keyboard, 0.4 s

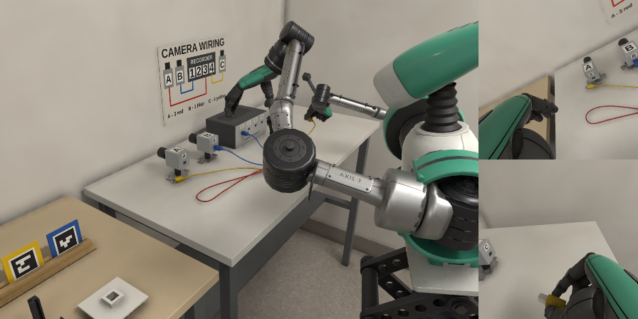R 286 504 1453, -39 76 51, 80 0 61, 4, tips 17 33 124, 16 58 125, 7 45 66, -10 42 59, -22 41 53. L 36 317 944, 0 100 0, 96 0 -28, 96, tips 15 12 123, 21 -106 124, 4 -106 125, -13 -107 122, -28 -104 102. Base. Camera 612, 0 43 90, 100 0 0

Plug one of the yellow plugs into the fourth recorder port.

R> x4 B -21 -47 -3.1
